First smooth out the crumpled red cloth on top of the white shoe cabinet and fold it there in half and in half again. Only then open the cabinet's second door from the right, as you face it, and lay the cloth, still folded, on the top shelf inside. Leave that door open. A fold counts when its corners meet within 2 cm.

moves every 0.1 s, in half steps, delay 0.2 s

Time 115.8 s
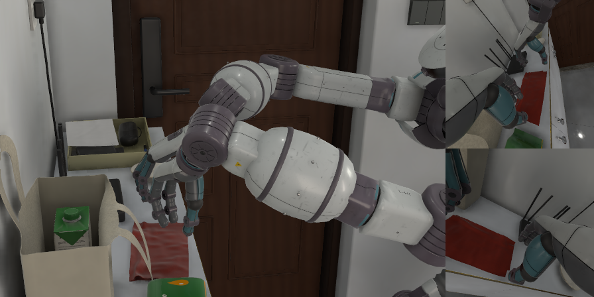C522 R470660577496600499400496503080t521508654i530608655m506608655e540619688 L480649524500600500567500425036t521470653i530414654m506413654e598634498

R495534474501514498500 L504494488
R498536483 L501498496498502499500
R499534489 L500500500
R499526492
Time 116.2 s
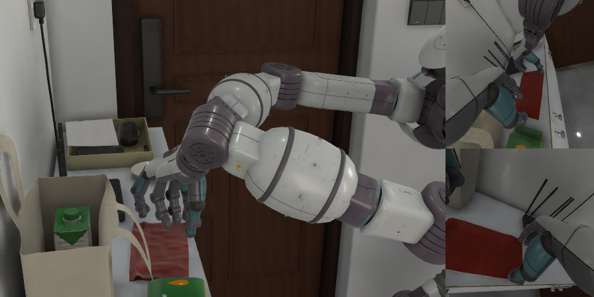C522 R469667570499600500401499517080t521508654i530608655m506608655e541622674 L481647521500600501563500422036t521470653i530414654m506413654e597633498

R499518494
hold
R501502498
hold
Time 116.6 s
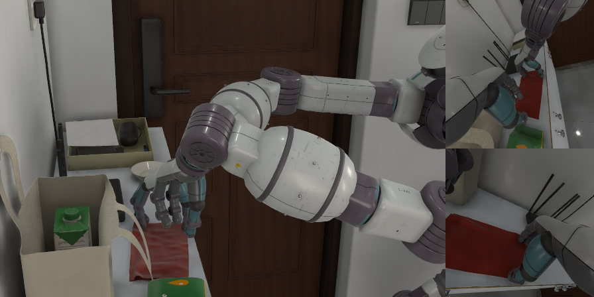C522 R468673569498600500401498517080t521508654i530608655m506608655e540625672 L481647521501600500563500422036t521470653i530414654m506413654e597633498

hold
L500500500
R500502500
hold
R499504502
R500504500
R500504500
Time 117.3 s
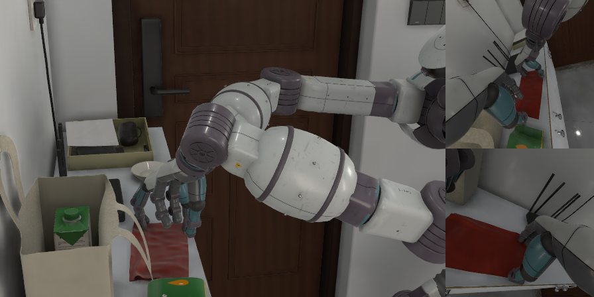C522 R469673568498600500401498517080t521508654i530608655m506608655e540625672 L481647521501600500563499422036t521470653i530414654m506413654e597633498

Rt500501500m500498500
R497502500t500504500i500496500m500495500
R496502502
R495500504t500504500m500495500
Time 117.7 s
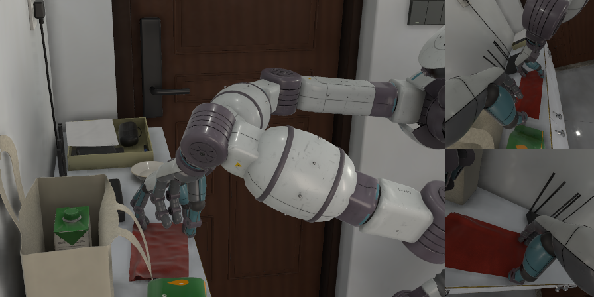C522 R468674569498600500401498517080t521508654i530608655m506608655e540625672 L481647521501600500563499422036t521470653i530414654m506413654e597633498

R492500504t500503500i500496500m500496500
R493502502t500503500i500496500
R495504504t500503500
R496504502t500500499i500500499
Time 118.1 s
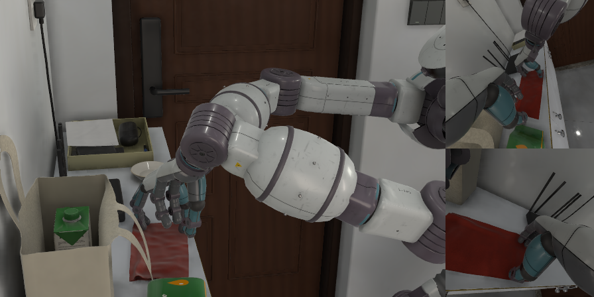C522 R467674569498600500401498517070t522512654i530603655m506602655e540625672 L481647521501600500563499422036t521470653i530414654m506413654e597633498

Rt500512499i500493499m500495499 L500500500
Rt501523497i500485498m500491498
Rt501524497i500485498m500490498
Rt501513498i500491499m500492499
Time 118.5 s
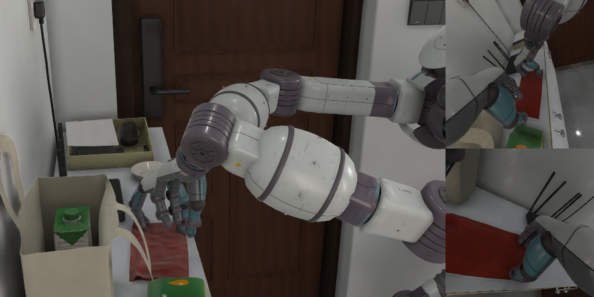C522 R467674569498600500401498517067t522513653i530601654m506600655e540626672 L481647521501600500563499422036t521470653i530414654m506413654e597633498

Rt500502500i500496500m500494500
Rt499496501i500499501m500496501
Rt499495502i500500501m500497501
Rm500497501
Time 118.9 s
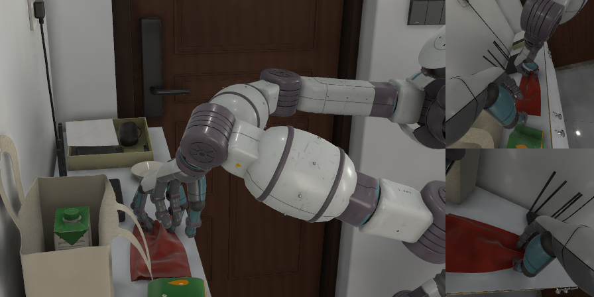C522 R466674569498600500401498517031t523536651i530585653m506589653e540626672 L481647521501600500563499422036t521470653i530414654m506413654e597633498

hold
Rm500498500
Ri500499500
R500500500t500498500m500499500
R500496500t500498501i500500501
R500490500t500498501
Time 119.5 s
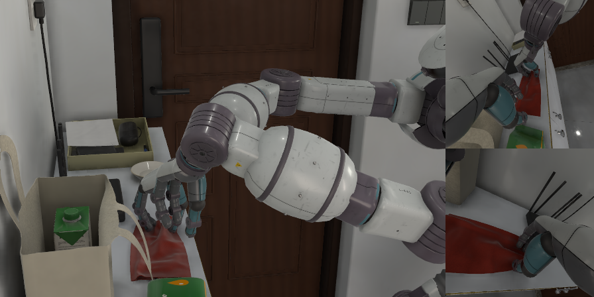C522 R466674569498600500401498517032t522532652i530585654m506584654e540626672 L481647521501600500563499422036t521470653i530414654m506413654e597633498

R494490501
R488496503i500499500m500499500
R489500501t500501500
hold
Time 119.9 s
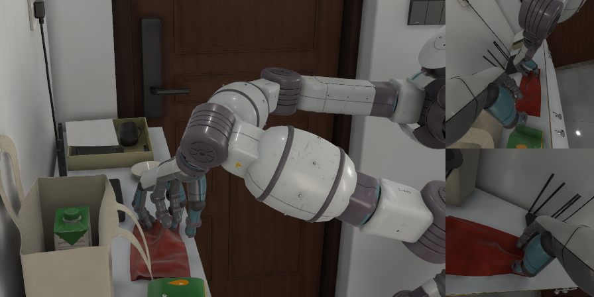C522 R466673570498600500401498517034t522530653i530585655m506583654e540625672 L481647521501600500563499422036t521470653i530414654m506413654e597633498

Rt500499500i500503500m500505501
Rt500495500i500507500m500509501
Rt500491500i500510500m500511500
R499500502t500489500i500511500m500511500
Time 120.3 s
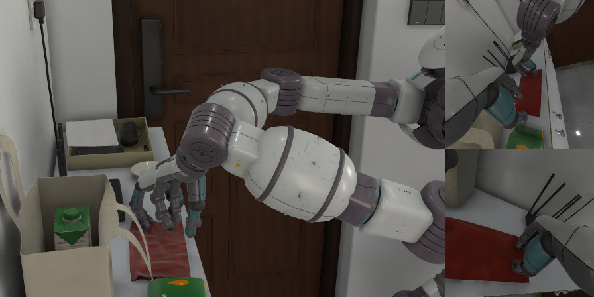C522 R465673570498600500401498516035t522530653i530586655m506585655e541625671 L481647521501600500563499422036t521470653i530414654m506413654e597633498

R500500500t500490500i500509500m500509500
Rm500506500
Rt500497500
hold
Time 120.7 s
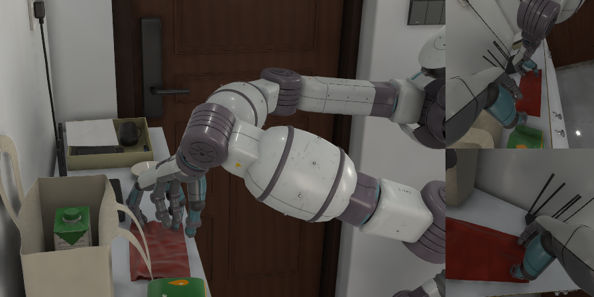C522 R465673570498600500401498517058t521519653i530597655m506597655e541625671 L481647521501600500563499422036t521470653i530414654m506413654e597633498

hold
R500502500
hold
R500502500
R500502500
R500504500
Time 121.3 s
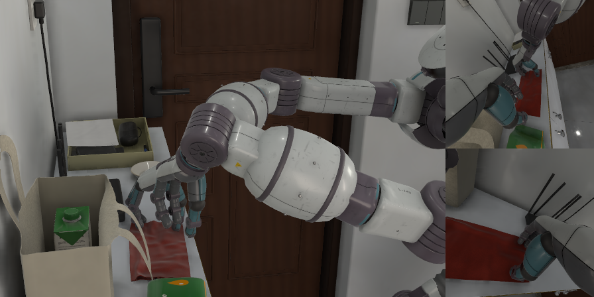C522 R465673570498600500401498517063t521516653i530599655m506600655e541625671 L481647521501600500563499422036t521470653i530414654m506413654e597633498

hold
R500502500
R497502500
R494502501
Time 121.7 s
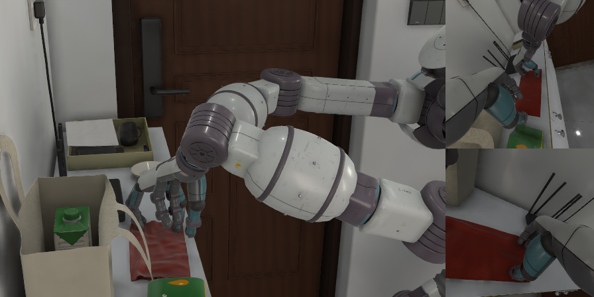C522 R465673570498600500401498517063t521516653i530599655m506600655e540625671 L481647521501600500563499422036t521470653i530414654m506413654e597633498

R493502499
R491504498
R491504498
R491502498
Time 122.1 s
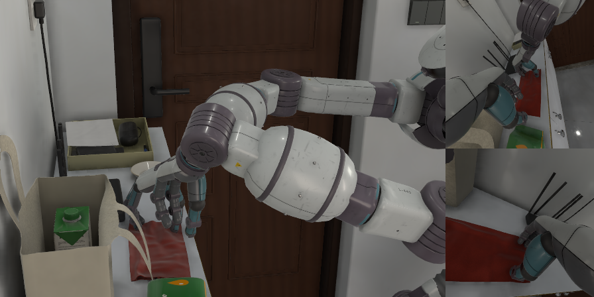C522 R463674570498600500401498517063t521516653i530599655m506600655e541626671 L481647521501600500563499422036t521470653i530414654m506413654e597633498

R493504499
hold
hold
Rt501500500i500502500m500502500
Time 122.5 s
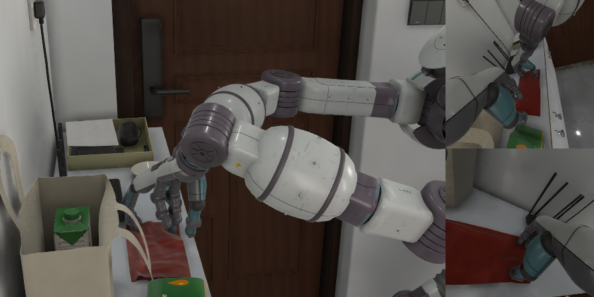C522 R462674569499600500401498517064t521515653i530599655m506600654e541626669 L481647521501600500563499422036t521470653i530414654m506413654e597633498

R497502500t501496500i500505500m500506500
R494502501t501495500m500507500
R494504501m500506500
R494502501t500497500
hold
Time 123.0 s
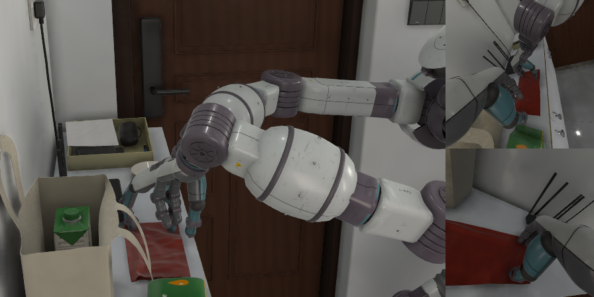C522 R461674570498600500401498517072t521512653i530604655m506605654e541626669 L481647521501600500563499422036t521470653i530414654m506413654e597633498

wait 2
Rm500499500
hold
R500498500t500503500i500497500m500497500
R500490500t500501500i500499500m500500501
R502474501t501514500i500492500m500496500
R508460503499498502500t501526497i500484499m500491499 L499500502
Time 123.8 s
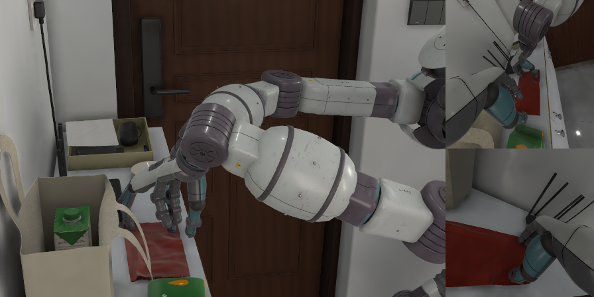C522 R461674570498600500401498517074t521510653i530604655m506606654e541626669 L481647521501600500563499422036t521470653i530414654m506413654e597633498

R511452511498494506500t501527496i500483498m500490498 L498502506500502500500
R516454522496490512500t499494500i500502500m500499500 L494506511500506500500
R520466536494486518500t499487502i500505501m500500501 L489512517500508500500
R526482548493480522500t499490502i500504501m500497501 L487516523500510500500
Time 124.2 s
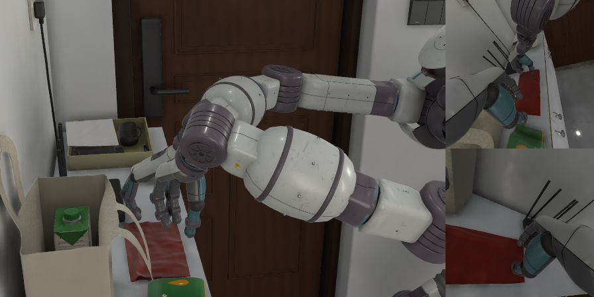C522 R462666571496600499401496515039t522533651i530589654m506597654e541622672 L481648521501600500562500422036t521470653i530414654m506413654e597633499

R530492556490474525500 L485518526500512500500
R533496561488472529500m500495500 L482520529500514500500
R534498564487472530500t501511498i500493499m500498499 L482520529500514500500
R532500563488472529500t500500501i500499500m500499500 L482518529499514502500
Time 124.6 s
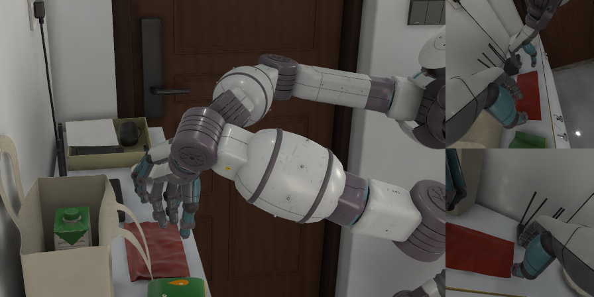C522 R467661580480598492402480501051t521523653i530593655m506595654e539620695 L478651526501600500556500417036t521470653i530414654m506413654e593634502

R533502561488472529500t500498500i500501500 L484518528499512502500
R533502561488472529500 L482518529500512500500
R532502563490470530500t500498500 L482520529498514499500
R531502564490470530500 L481520531500514500500
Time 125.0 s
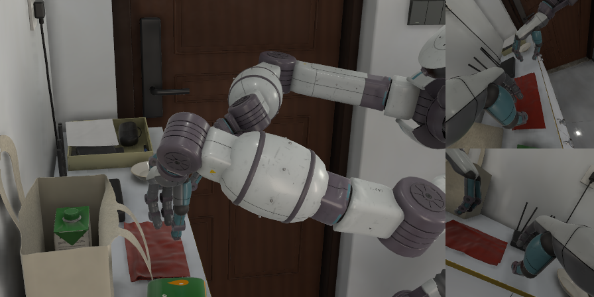C522 R473660593461589478411457484046t522526653i530590654m506593654e543626723 L474655532500600500547500412036t521470653i530414654m506413654e587635508

R525504552490476523500 L486516522500510500500
R514504531493486515500 L493510512500506500500
R506502512497492508500e513530525 L496504505500504500500
R505502506499494504500e509532517 L496504502500502500500
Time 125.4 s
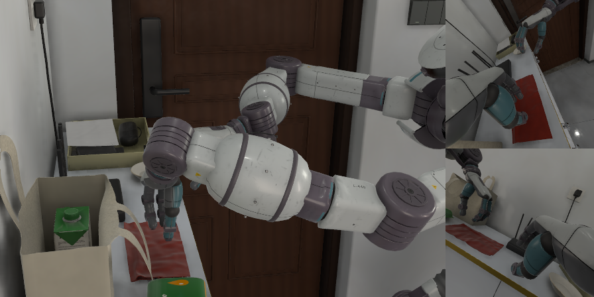C522 R479660605450578462427439471048t521524653i530592654m506593654e551635747 L471659538501600500539499408036t521470653i530414654m506413654e582636514

R508500503496494505500e509560515 L496504505500502500500
R509500502496494505500e508598503 L498504506
R507504508498494506500e515622504 L496504505500502500500
R500504520498496506500e524624506 L496504505500504500500
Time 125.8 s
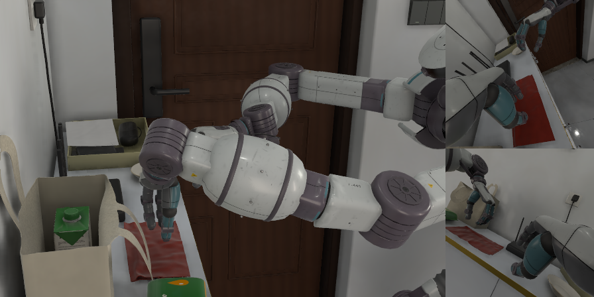C522 R481659607448574458432434469048t521524653i530592654m506593654e554643751 L470660539501600500536499407036t521470653i530414654m506413654e581636516

R498504522498498506500e524598506 L496502505
R503502515498496506500e520570503 L498502506500502500500
R506500512498496506500e519556505 L498504506
R507502518495494509500e527562508 L495506506500504500500
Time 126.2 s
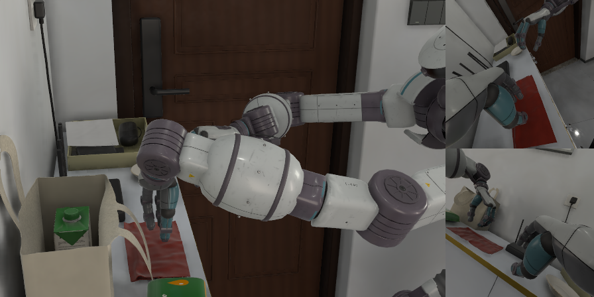C522 R482660609447572455435431467048t521524653i530592654m506593654e558667752 L469661540501600500535499406036t521470653i530414654m506413654e580636518

R511504531493488515500e546576523 L490510513500508500500
R519504545492482519500e560576537 L488512521499510502500
R524502551492478524500e567568547 L488516526497510500500
R525502552489476527500e572556551 L486520525498510499500
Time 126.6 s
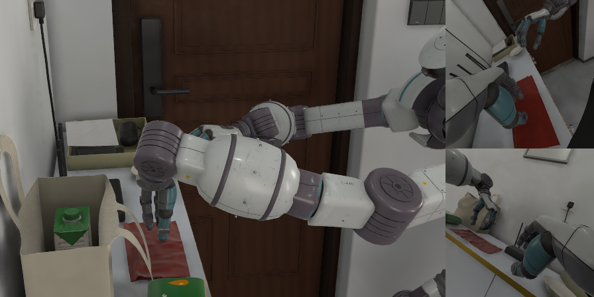C522 R484660614444566450442426466048t521524653i530592654m506593654e564680755 L468662542500600500531500405036t521470653i530414654m506413654e578636520

R522502547490478525500e564542545 L486524522500510500500
R516502538492482519500e548528532 L488526519500508500500
R510504523496488512500e531518519 L493530509500506500500
R504502511498492506500e514510508 L498528503
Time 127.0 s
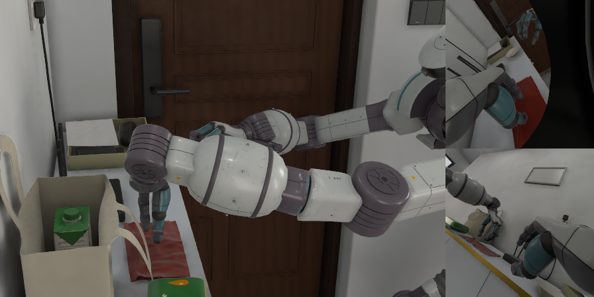C522 R488659623443554438460416463048t521524653i530592654m506593654e578692765 L465665546500600499525499403036t521470653i530414654m506413654e574636527

Re506506502 L500524500
L498516499
R500498500 L498506499
hold
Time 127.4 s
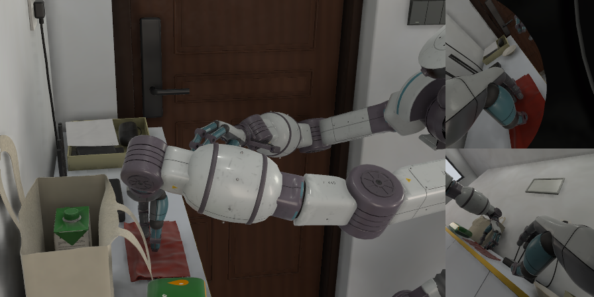C522 R490659627444547432470412463048t521524653i530592654m506593654e582694768 L464672549500600499521499402036t521470653i530414654m506413654e572639529

hold
hold
hold
hold
R501502498498500499500
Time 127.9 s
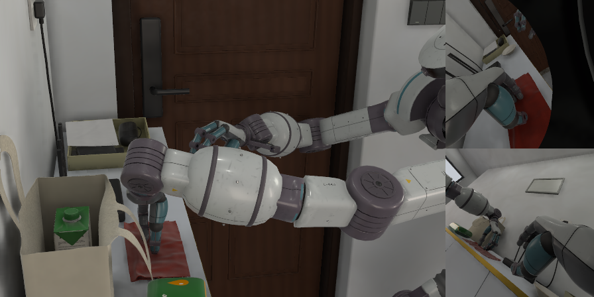C522 R490659627444547432470412463048t521524653i530592654m506593654e582694768 L464673548500600499521499402036t521470653i530414654m506413654e573639529

R501504498497500498500
R504506498496498495500
R505506496495498491500
R506508495494498488500
R508512493494496485500
